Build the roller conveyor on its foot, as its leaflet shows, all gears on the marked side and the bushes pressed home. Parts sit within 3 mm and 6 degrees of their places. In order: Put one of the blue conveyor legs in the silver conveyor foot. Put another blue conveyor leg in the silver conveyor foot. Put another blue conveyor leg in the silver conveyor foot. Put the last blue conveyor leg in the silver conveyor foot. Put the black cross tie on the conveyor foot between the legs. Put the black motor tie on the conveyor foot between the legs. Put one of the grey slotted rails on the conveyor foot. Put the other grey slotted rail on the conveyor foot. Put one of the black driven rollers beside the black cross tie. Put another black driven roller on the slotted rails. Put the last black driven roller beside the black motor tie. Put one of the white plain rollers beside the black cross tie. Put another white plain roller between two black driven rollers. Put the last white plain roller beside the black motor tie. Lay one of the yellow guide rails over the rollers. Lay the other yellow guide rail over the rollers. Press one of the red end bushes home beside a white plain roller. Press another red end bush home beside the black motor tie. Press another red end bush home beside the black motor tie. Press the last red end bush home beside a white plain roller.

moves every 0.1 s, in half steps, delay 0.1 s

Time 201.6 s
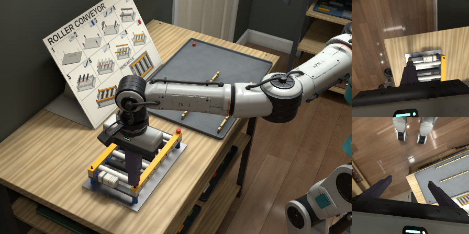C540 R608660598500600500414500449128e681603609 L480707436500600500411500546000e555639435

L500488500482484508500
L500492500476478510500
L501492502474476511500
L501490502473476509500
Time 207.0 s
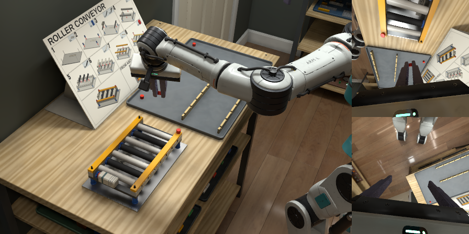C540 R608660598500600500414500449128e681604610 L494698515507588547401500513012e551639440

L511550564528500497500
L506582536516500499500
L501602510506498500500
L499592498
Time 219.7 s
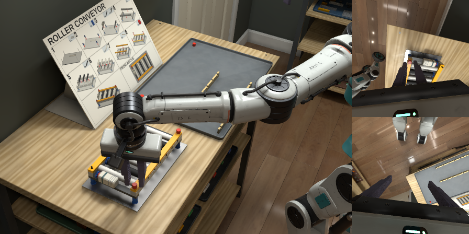C540 R608660598500600500414500449128e681604610 L481709437502598517401500513023e553642437

L520474584502496499500
L526486609502490499500
L531496623504484499500
L532500626504480499500
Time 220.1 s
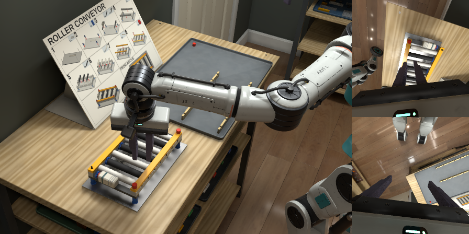C540 R608660598500600500414500449128e681604610 L485704457500598518400499507023e558642432

L531500629506476498500
L529500630506476498500e492502509
L529500630506476498500e486504515
L529502630506476500500
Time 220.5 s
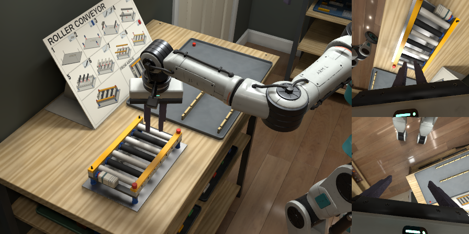C540 R608660598500600500414500449128e681604610 L491704484497598520401499490023e558642432

L531502629506476500500
L530502627506476500500
L528504628506476500500
L530506627506476500500
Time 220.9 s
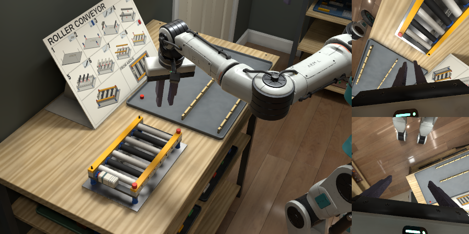C540 R608660598500600500414500449128e681604609 L497704512492597522404499471023e552641439

L530506627506476500500
L528506626504476501500
L527506624505474503500
L529506623505474503500e467482589
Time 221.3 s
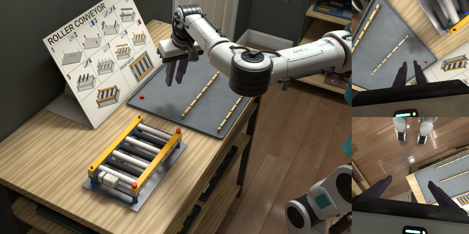C540 R608660598500600500414500449128e681604609 L504706544486596523413499451023e540636458

L529504625505476503500e469480603
L526504626505476503500e476484609
L527506624505476503500e485488617
L529506623505476503500e495486622
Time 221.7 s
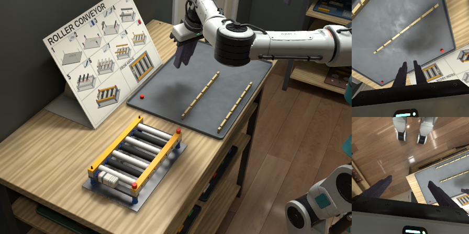C540 R608660598500600500414500449128e681604610 L510707568481595523422499438023e535633476

L527506624505476503500e505492623
L527506624503476503500
L527506624503480503500
L529508623503484503500
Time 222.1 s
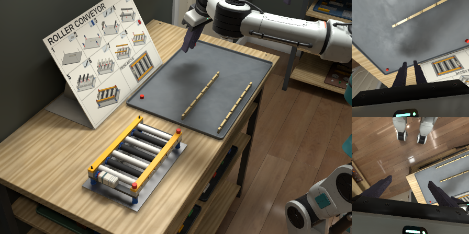C540 R608660598500600500414500449128e681604610 L516708596475595521434500425023e537632504

L528512621503490503500
L526520614503494501500
L522526598
L515524569
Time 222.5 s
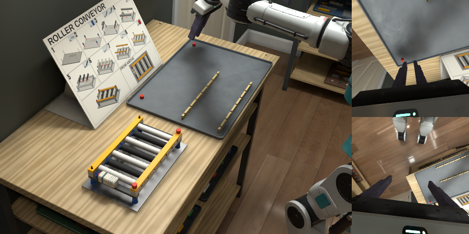C540 R608660598500600500414500449128e681604610 L522712622473594520440500420023e548636532

L507518540
L501510516
hold
hold
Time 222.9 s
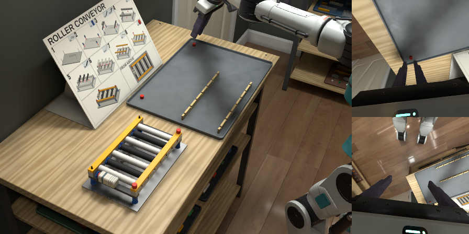C540 R608660598500600500414500449128e681604610 L524715630473594520440500420023e558641543

hold
hold
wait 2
L497508499
L497518497
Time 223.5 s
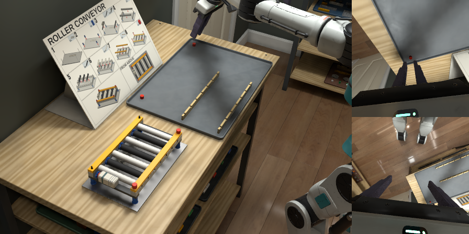C540 R608660598500600500414500449128e681604610 L524715629473594521440500420023e558641543

L499532496
L499540496
L499536498e506512504
L500524500
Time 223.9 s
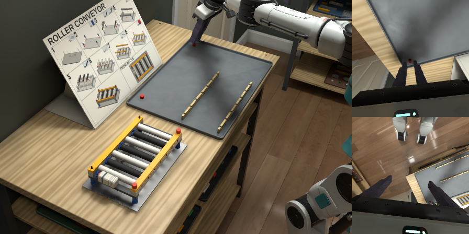C540 R608660598500600500414500449128e681604610 L523722629473594521440500420023e558644543

L500512500
hold
hold
hold
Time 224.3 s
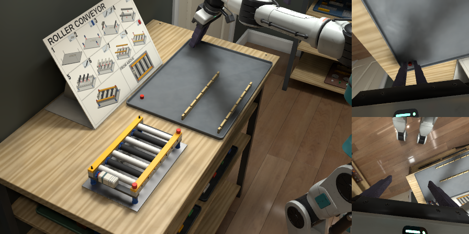C540 R608660598500600500414500449128e681604610 L523725629473594521440500420023e559645543

L500500500500500500477
hold
hold
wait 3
L500494500
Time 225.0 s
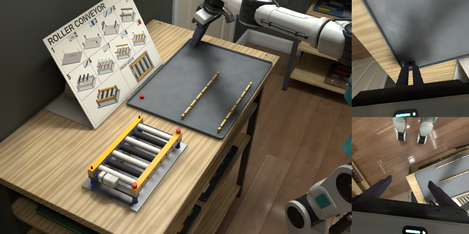C540 R608660598500600500414500449128e681604610 L523725629473594521440500420012e559645543

L500484500
L499464498
L498442494
L487432468
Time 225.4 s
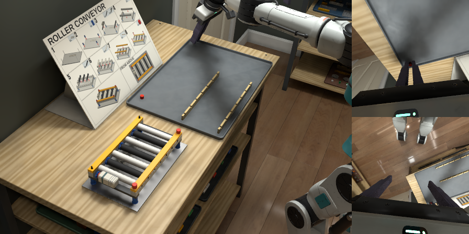C540 R608660598500600500414500449128e681604610 L523719628473594521440500420012e558643542

L472440429
L457460396499496498500e428460398
L451480379499492498500e435470389
L452494375497488499500
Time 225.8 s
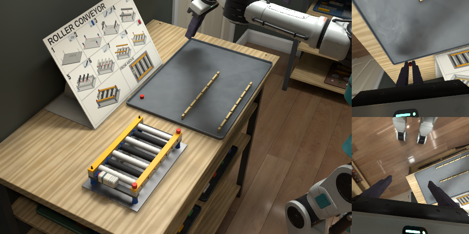C540 R608660598500600500414500449128e681604610 L516708612472594521441500419012e545634527

L451498373497486499500
L449496374497486499500
L449496374499486498500
L450496376499486498500e490496394
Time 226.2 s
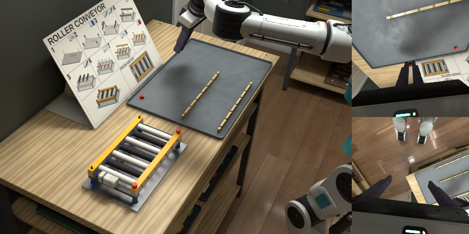C540 R608660598500600500414500449128e681604610 L506707584470594518449500414012e536632502

L450496376497486499500
L450496377498486501500
L450496377500486500500
L450496376499486498500
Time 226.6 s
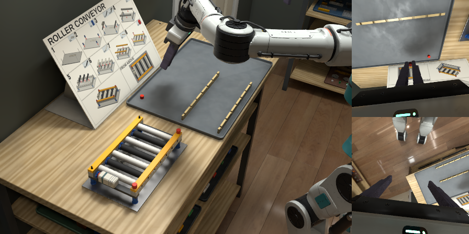C540 R608660598500600500414500449128e681604610 L495705557469594515459501409012e535633478

L450494377497486499500
L450494377498486501500
L450496377498486501500
L450496377498484501500
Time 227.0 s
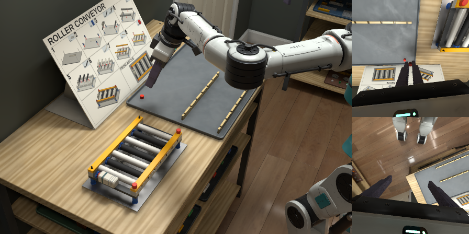C540 R608660598500600500414500449128e681604610 L482704526468594511470501405012e542637454

L450498377498484501500
L450498377500486500500
L450500377500486500500e530518458
L448500378499486503500
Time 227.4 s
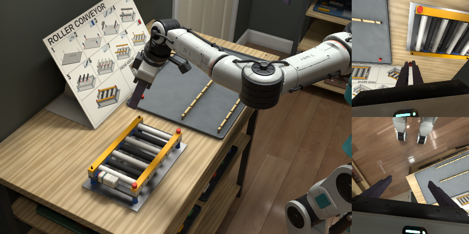C540 R608660598500600500414500449128e681604610 L473704502467594508479501402012e547639445

L448500378499488503500
L450500377498492501500
L450500377
L452500381
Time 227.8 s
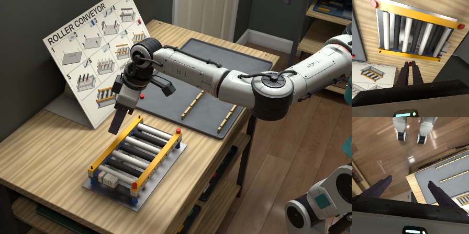C540 R608660598500600500414500449128e681604609 L460704471467594505486500401012e552641439

L454502389499498503500
L461500410
L475500439
L485500469
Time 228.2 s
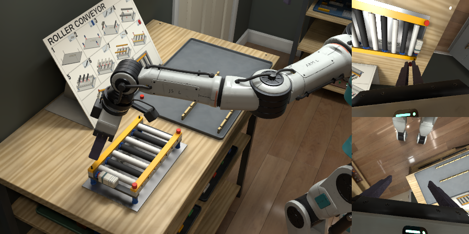C540 R608660598500600500414500449128e681604609 L453704452466594505487501401012e551641440

L494500489
hold
L500500500
hold
hold
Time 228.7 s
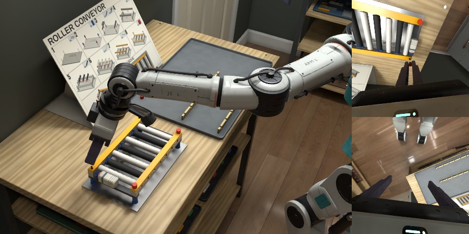C540 R608660598500600500414500449128e681604609 L452704450466594504487500401012e550640441

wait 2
L500508500
L500516500
L500518500
L500516500
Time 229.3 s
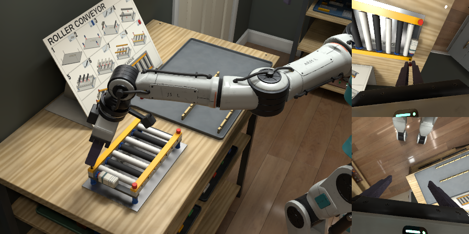C540 R608660598500600500414500449128e681604609 L452706450466594504487500401012e550640441

L503516501
L500518500
L500520500
L500520500
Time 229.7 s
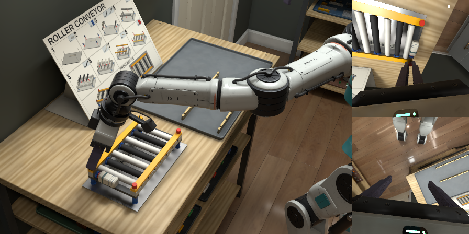C540 R608660598500600500414500449128e681604609 L452710450466594504487500401012e550641441

L502524499
L502530499
L502530499
L502528499500500494500
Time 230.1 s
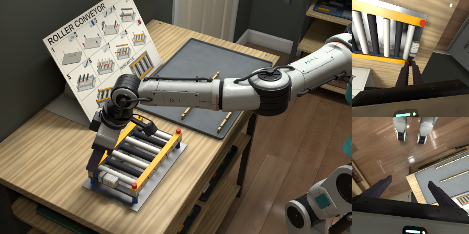C540 R608660598500600500414500449128e681604609 L452711450464593504487500401012e550641441

hold
L502524499
L502514499
L500506500
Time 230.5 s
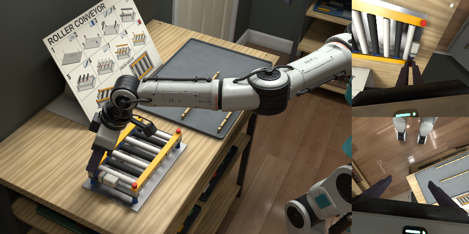C540 R608660598500600500414500449128e681604609 L452711450464593505488500401012e550641441

L500504500
hold
hold
L500498500
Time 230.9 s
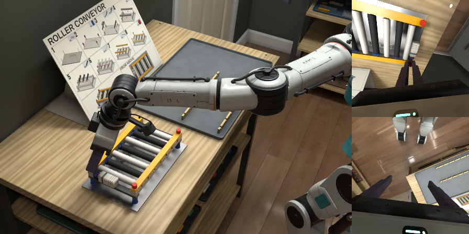C540 R608660598500600500414500449128e681604609 L452711450466594504488500401012e550641442

L500496500e503506501
L500494500
hold
hold
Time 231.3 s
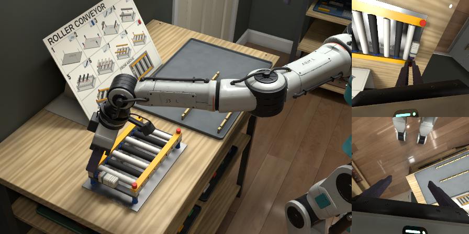C540 R607660598500600500414500449128e681604609 L452711450467594504487500401012e550641442

L502498499500500500500
hold
hold
hold
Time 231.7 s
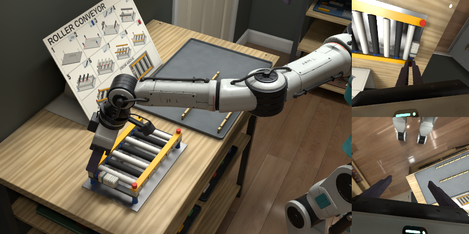C540 R608660598500600500414500449128e681604609 L452711450466594505487500401012e549641442

L500500500
hold
hold
hold
L500500500500500500513
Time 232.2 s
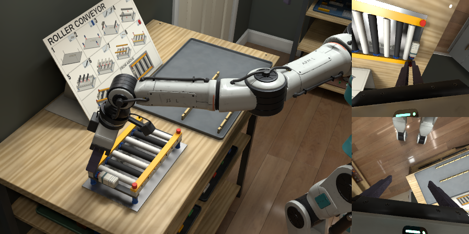C540 R608660598500600500414500449128e681604610 L452711450467594505487500401012e549641442

hold
hold
hold
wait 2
L500496500
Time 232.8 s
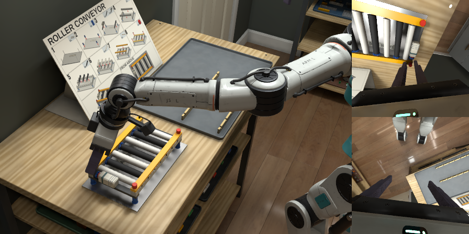C540 R608660598500600500414500449128e681604610 L452711450467594505487500401025e549641442

L501478502
L504464511
L513466546499502498500
L524476585499504496500
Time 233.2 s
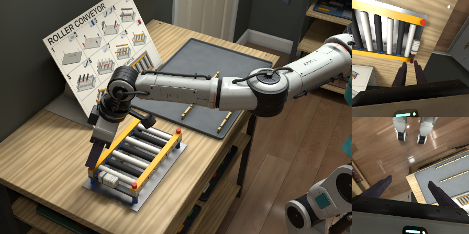C540 R608660598500600500414500449128e681604609 L453705455467594505487500401025e550641441

L531488610497508491500
L535498621497512484500
L536502627498512482500
L536502627499512484500
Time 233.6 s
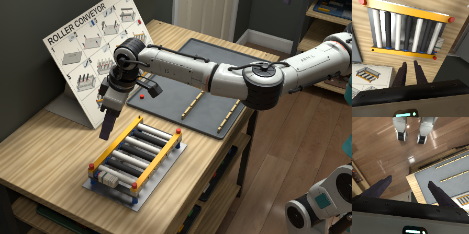C540 R608660598500600500414500449128e681604609 L460704480476597505480500402025e545638448

L536502625497512484500
L538502624496512482500
L538504624496514482500
L535508623495514485500e473482596
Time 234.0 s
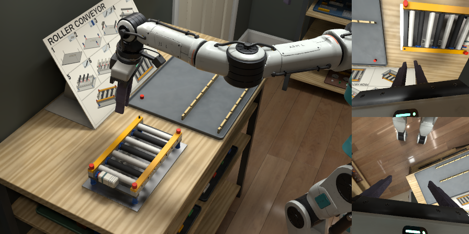C540 R608660598500600500414500449128e681604609 L468704505488599504472500404025e540636459

L535516621495512485500
L534524619496510487500
L530540608497508491500
L524546591
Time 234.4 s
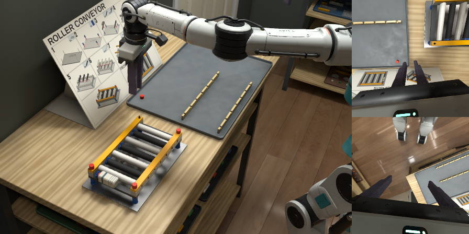C540 R608660598500600500414500449128e681604609 L476710534499600500463499407025e535635488

L517540562501502497500
L508526537
L503512516
hold
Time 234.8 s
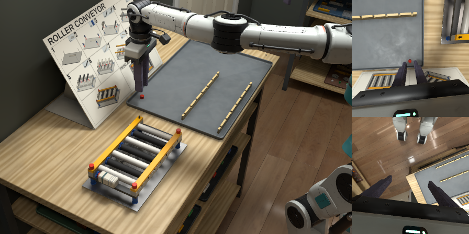C540 R608660598500600500414500449128e681604609 L478716544501600500462500408025e535638496

hold
hold
hold
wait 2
L500518500
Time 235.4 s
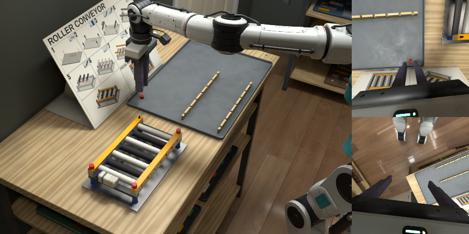C540 R608660598500600500414500449128e681604610 L478716544500600500462500408025e535638496

L500536500
L500542500
L497538499
L500522500
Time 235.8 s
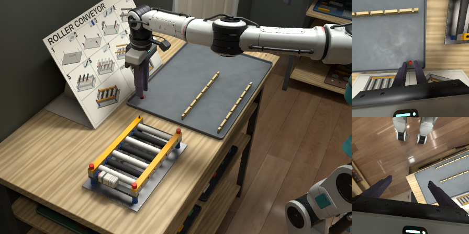C540 R608660598500600500414500449128e681604610 L478723544501600500462500408025e535641497

hold
L500500500
hold
L499500498500500500475
hold
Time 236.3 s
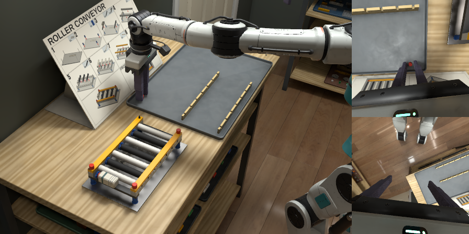C540 R608660598500600500414500449128e681604610 L478725544500600500462500408025e535642497

L500500500
hold
hold
hold
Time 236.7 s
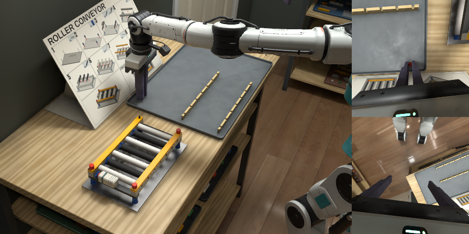C540 R608660598500600500414500449128e681604610 L478725543500600500462500408012e535642497

L500498500
L500490500
L500476500
L499454498e498472488
L500434487
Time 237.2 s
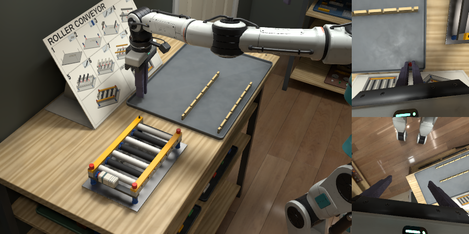C540 R608660598500600500414500449128e681604610 L478722543500600500462500408012e535641497

L499428452
L497436417
L497454389
L498474380
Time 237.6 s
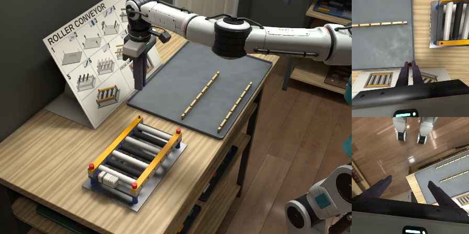C540 R608660598500600500414500449128e681604610 L478707530500600501462500408012e535634484

L497486385
L497494396
L497498423
L497500454
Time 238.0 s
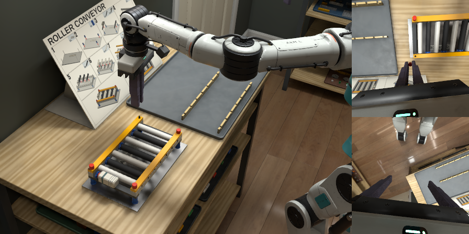C540 R608660598500600500414500449128e681604610 L477704506500600501462501408012e538635464

L499500479
hold
hold
hold
hold
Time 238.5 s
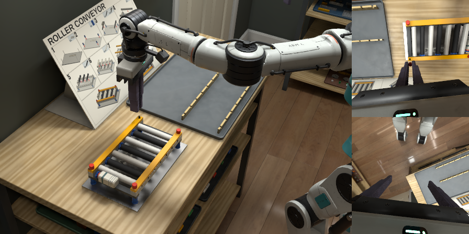C540 R608660598500600500414500449128e681604610 L477704502500600500462500408012e539636461

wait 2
L506508498
L511514496
L511518494
L505518496
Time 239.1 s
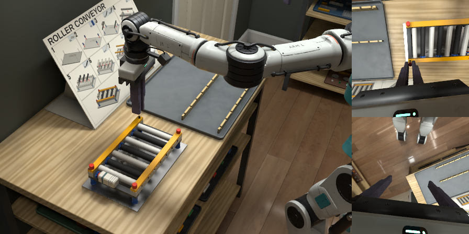C540 R608660598500600500414500449128e681604610 L479707501500600500462500408012e540636459

L502518499
L500518500
L500518500
L500520500
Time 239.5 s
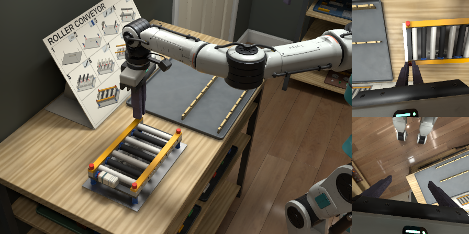C540 R608660598500600500414500449128e681604610 L479710501500600500462500408012e540637458

L500522500
L500530500500500500500
L500530500
hold
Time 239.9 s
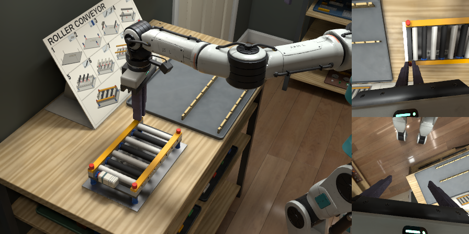C540 R608660598500600500414500449128e681604610 L479712501499600501462500407013e540637458

hold
hold
L500512500
L500504500
L500502500
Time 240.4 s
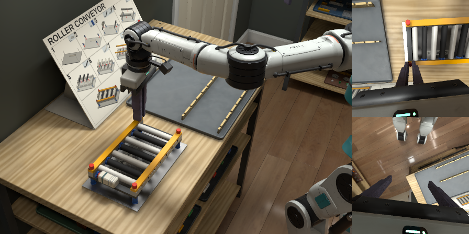C540 R608660598500600500414500449128e681604610 L479712501500600500462500407012e540637458

L500500500
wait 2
L500498500
L500494500
hold
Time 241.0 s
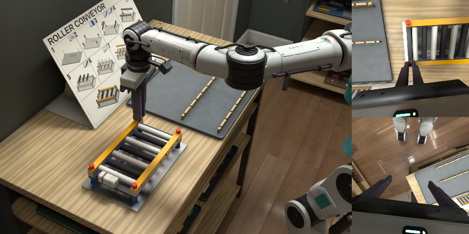C540 R608660598500600500414500449128e681604609 L479712501500600500462500408012e540637458

hold
hold
L502498499
hold
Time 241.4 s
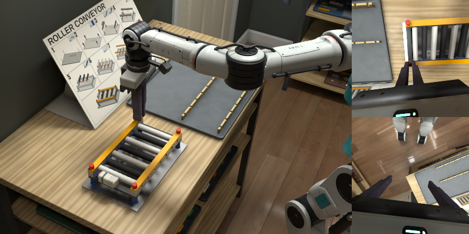C540 R607660598500600500414500449128e681604609 L479712501500600500462500408012e540637458

hold
hold
L500500500500500500500
hold
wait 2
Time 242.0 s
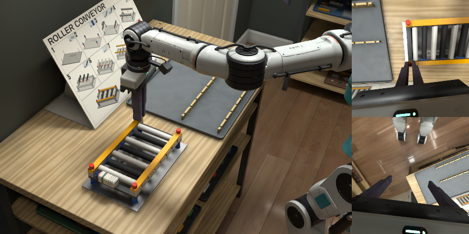C540 R608660598500600500414500449128e681604609 L479712501500600501462500408012e540637458

L500500500500500500515
hold
hold
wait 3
L500496500
